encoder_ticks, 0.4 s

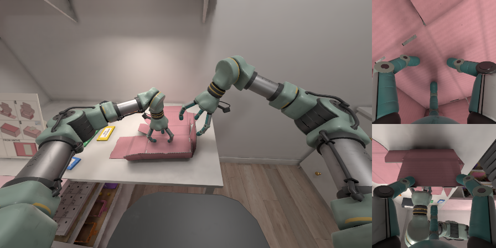R joints 89 26 -74 92 -107 96 64, 514 -7 172, -3 48 -88, -89 38 24, 91, tips 0 -52 148, 51 29 149, -42 25 146. L joints 81 29 -85 83 -132 109 23, 559 152 12, -1 -1 -100, 100 7 -1, 65, tips 0 36 139, 35 -20 141, -39 -23 141. Torso joints 256. Base. Camera 109 2 519, 75 3 -67, 5 -100 0
3064,2343,1209,3098,836,3144,2776,91,0,-52,148,51,29,149,-42,25,146,2974,2373,1084,2997,542,3293,2312,65,0,36,139,35,-20,141,-39,-23,141,256,0,0,2048

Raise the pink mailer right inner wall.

3189,2238,1137,3037,767,3277,3029,53,0,-32,143,25,14,143,-18,10,140,3021,2375,1081,3012,555,3332,2310,36,0,27,133,22,-13,132,-25,-14,132,256,0,0,2048
